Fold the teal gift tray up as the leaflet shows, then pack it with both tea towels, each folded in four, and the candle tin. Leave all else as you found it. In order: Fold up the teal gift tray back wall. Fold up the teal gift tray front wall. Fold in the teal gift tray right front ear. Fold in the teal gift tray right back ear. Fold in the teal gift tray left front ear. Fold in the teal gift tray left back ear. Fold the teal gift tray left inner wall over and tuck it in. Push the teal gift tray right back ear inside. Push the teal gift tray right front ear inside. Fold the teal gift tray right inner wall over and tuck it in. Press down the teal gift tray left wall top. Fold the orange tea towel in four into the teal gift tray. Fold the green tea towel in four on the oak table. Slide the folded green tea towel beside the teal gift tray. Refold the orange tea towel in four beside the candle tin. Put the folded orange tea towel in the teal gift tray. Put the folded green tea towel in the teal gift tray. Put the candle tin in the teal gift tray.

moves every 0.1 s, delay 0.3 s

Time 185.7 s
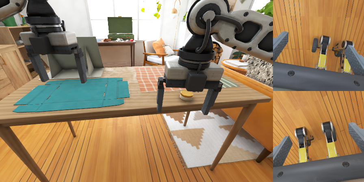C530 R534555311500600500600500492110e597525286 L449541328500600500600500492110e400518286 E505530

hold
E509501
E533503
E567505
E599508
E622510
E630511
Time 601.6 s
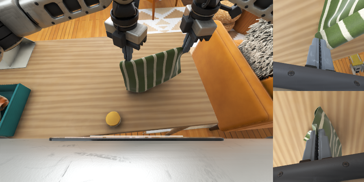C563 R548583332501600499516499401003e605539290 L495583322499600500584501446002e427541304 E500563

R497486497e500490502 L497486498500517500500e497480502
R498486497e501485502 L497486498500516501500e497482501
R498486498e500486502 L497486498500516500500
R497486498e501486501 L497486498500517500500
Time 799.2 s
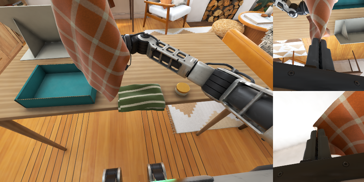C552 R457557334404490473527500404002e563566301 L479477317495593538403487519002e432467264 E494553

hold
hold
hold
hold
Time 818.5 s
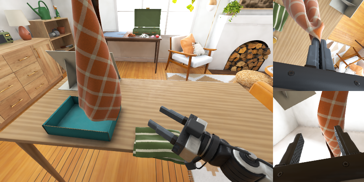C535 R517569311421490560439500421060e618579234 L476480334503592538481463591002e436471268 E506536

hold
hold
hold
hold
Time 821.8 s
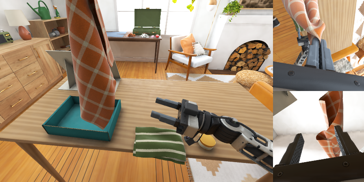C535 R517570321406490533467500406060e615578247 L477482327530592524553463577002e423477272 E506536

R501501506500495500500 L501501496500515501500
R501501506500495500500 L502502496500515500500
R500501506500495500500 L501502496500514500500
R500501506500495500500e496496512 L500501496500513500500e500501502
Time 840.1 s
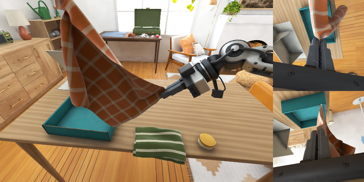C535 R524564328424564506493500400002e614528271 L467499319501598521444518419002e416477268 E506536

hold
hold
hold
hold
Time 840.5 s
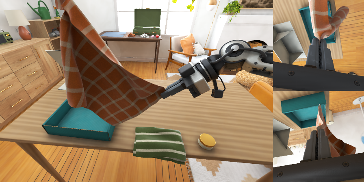C535 R524564328424564506493500400002e614528271 L467499319501598521444518419002e416477268 E506536

hold
hold
hold
hold
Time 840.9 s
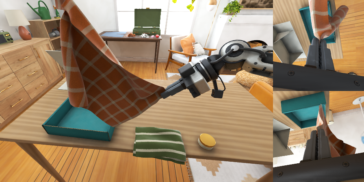C535 R524564328424564506493500400002e614528271 L467499319501598521444518419002e416477268 E506536

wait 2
R503499499500500498500 L499502500499499500500
R507497498499500496500e501491497 L499505500499498499500
R510496497499500495500e501488496 L498507500499497499500
R511495497500500494500e502489495 L498508500498497500500
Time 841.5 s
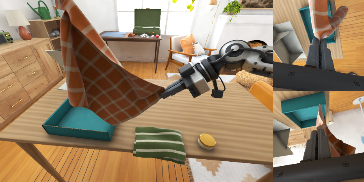C535 R524564328424564506493500400002e614528271 L467499319501598521444518419002e416477268 E506536

R513495496500499493500 L498509500498496500500
R514494495499499493500 L498510500498496500500
R514493495499500492500 L497511499498495500500
R514492495499500491500 L498512499498495499500e496501498
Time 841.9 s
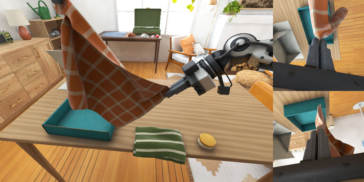C535 R528562327428570506492500400002e615524269 L466501319501598519447517417002e415478268 E506536

R515491495499500491500 L498513500498495499500
R516490495499500490500 L498513500498494500500
R516490494499500490500 L499515500497494500500
R515490494499500490500 L500516500497494499500
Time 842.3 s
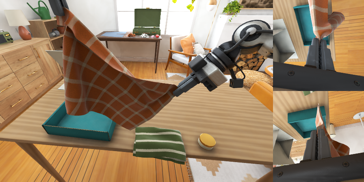C535 R534559324437578504493500400002e616519267 L465506319500599516454514413002e414479268 E506536

R515489494500500489500 L500517500497494499500
R515488494500499489500 L500517500498493500500
R515488493499499489500 L501518500498493500500e499501501
R514488493499500489500 L502518500497494499500e500501501
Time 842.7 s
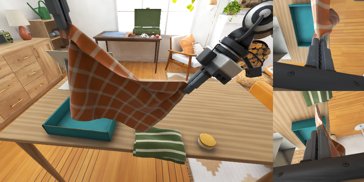C535 R541555322449586503492499400002e615515265 L465513319499599512462511408002e412481269 E506536

R513488493499500489500 L503517500497494499500
R512488494499500490500 L504517500498494499500
R512488494499500490500 L504517500498494500500
R511488494499500490500 L504516500497494500500e499506508
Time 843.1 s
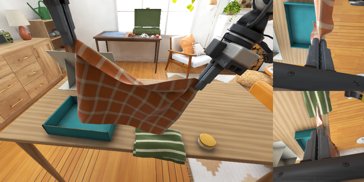C535 R548550319464593503493500400002e614509264 L465521319499600509471508405002e411482270 E506536

R510488495499500491500 L504516500497494499500e498509511
R509488495499500491500 L504515500498494499500e498508509
R507489495499500491500 L505514500498495500500e501504506
R506490495500500492500 L505513500498496500500
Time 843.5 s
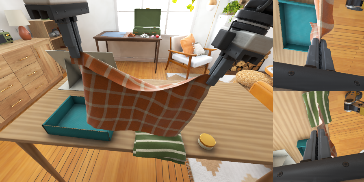C535 R553544316479598502493500400002e612504263 L467528319499600505480504402002e411484273 E506536

R506492496500499493500 L505512500499496499500
R505493496499499494500 L505511500499496499500
R504493497499500495500 L504510500499496500500
R503494498500500496500 L504508500499497500500
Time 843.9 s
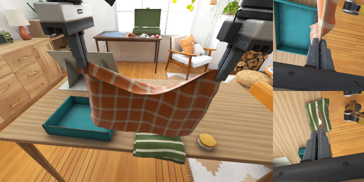C535 R556540314491600501492500400002e610500263 L469534319499600502487501401002e412486276 E506536

R502497499500500497500
hold
L500500500
hold
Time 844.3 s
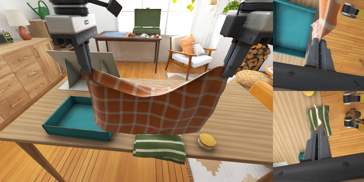C535 R558537313499600500493500400002e608498263 L471539319500600500493500400002e412487277 E506536

hold
hold
hold
hold
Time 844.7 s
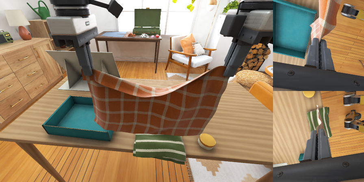C535 R558536313501600500493500400002e608497263 L471539319500600500493500400002e412487278 E506536

hold
hold
hold
hold
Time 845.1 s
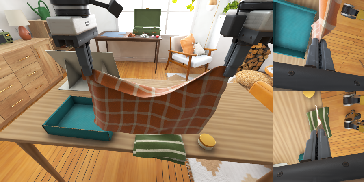C535 R558536313500600500493500400002e608497263 L471539319500600500493500400002e412487278 E506536

hold
hold
hold
hold
hold
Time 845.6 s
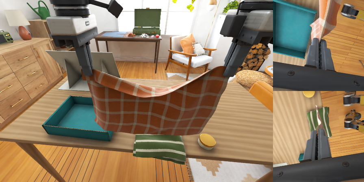C535 R558536313500600500493500400002e608497263 L471539319500600500493500400002e412487278 E506536

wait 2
R501500500 L499500500
R502500499 L498501500
R504500499 L497501500
R504501500 L498501500
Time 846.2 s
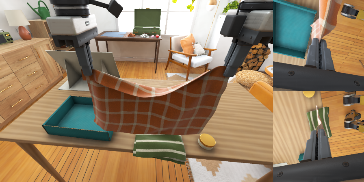C535 R558536313500600500493500400002e608497263 L471539319500600500493500400002e412487278 E506536

R504501500 L498501500
R504501500 L498501500
R504500500 L498501500
R504500500 L498501500
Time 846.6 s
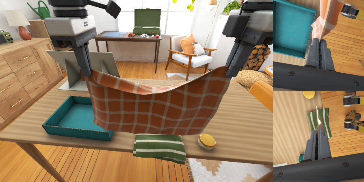C535 R560537313500600500493500400002e608498262 L470539319500600500493500400002e412487277 E506536

R504500500 L497501500
R503500500e501498496 L497501500
R503500500 L498501500
R503500500 L498501500
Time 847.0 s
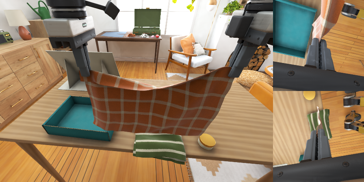C535 R561537313500600500493500400002e609498262 L469540319500600500493500400002e411488277 E506536

R503500500
hold
hold
hold
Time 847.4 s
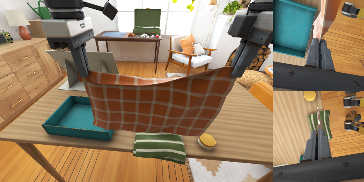C535 R563537313500600500493500400002e610498261 L468540319500600500493500400002e410488277 E506536

hold
hold
hold
hold
